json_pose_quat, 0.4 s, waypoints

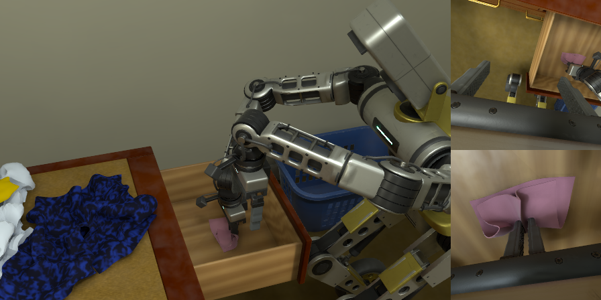R 441 -159 566, -10 -1 -100, 4 -100 0, 9. L 518 116 940, 0 0 -100, 0 -100 0, 110. Camera 853 943 1802, -25 -74 -62, -95 31 3
{"right": {"position": [0.441, -0.159, 0.566], "rotation": [0.002, 0.999, 0.022, -0.049], "gripper": 0.009}, "left": {"position": [0.518, 0.116, 0.940], "rotation": [0.000, -1.000, 0.000, 0.000], "gripper": 0.110}}

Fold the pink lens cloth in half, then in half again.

{"right": {"position": [0.441, -0.159, 0.563], "rotation": [0.004, 0.998, 0.022, -0.053], "gripper": 0.049}}
